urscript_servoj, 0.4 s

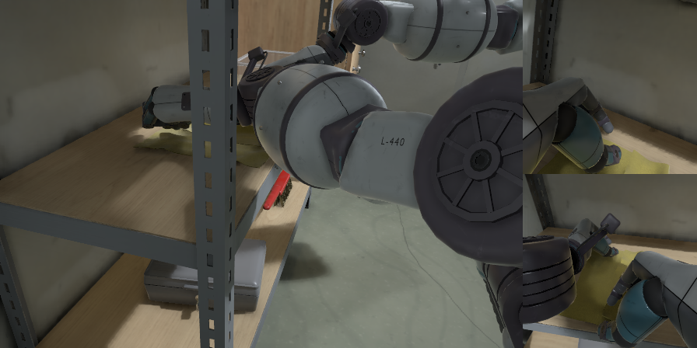R joints 15 32 -12 121 24 -48 42, 519 -185 493, 3 46 -89, 99 -14 -3, 16, tips 21 32 154, 23 83 155, 9 54 93. L joints 51 9 -57 83 -50 -51 134, 735 -155 483, 59 -53 -61, -78 -59 -23, 11, tips 21 -35 153, 23 -81 155, 9 -54 93. Torso joints 297. Camera 359 517 757, 22 -86 -45, -96 -27 4
servoj([0.2617, 0.5613, -0.2043, 2.1041, 0.4248, -0.8413, 0.7405]) # right
rq_move(220) # right
set_thumb([0.021, 0.032, 0.154]) # right
set_index([0.023, 0.083, 0.155]) # right
set_middle([0.009, 0.054, 0.093]) # right
servoj([0.8963, 0.1541, -1.0010, 1.4500, -0.8674, -0.8829, 2.3323]) # left
rq_move(230) # left
set_thumb([0.021, -0.035, 0.153]) # left
set_index([0.023, -0.081, 0.155]) # left
set_middle([0.009, -0.054, 0.093]) # left
set_torso([0.297])

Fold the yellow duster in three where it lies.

servoj([0.2761, 0.5428, -0.2104, 2.1472, 0.3562, -0.9209, 0.7559]) # right
rq_move(213) # right
set_thumb([0.021, 0.030, 0.154]) # right
set_index([0.022, 0.086, 0.155]) # right
set_middle([0.009, 0.054, 0.092]) # right
servoj([0.8794, 0.1619, -0.9841, 1.4847, -0.8554, -0.9209, 2.3075]) # left
